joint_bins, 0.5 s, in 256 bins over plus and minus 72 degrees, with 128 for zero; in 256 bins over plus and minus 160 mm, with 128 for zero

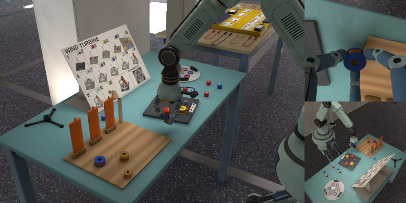R joints -12 25 109 -3 37 -56, 436 96 76, 0 1 -100, 35 94 1, 31, tips 0 -24 146, 21 12 146, -20 11 146. Torso joints 230. Base. Camera -2 970 713, 44 -75 -50, -86 -50 0

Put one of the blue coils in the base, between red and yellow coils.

150 123 137 134 124 102 30 128 128 128 128 128 128 128 128 128 128 128 128 128
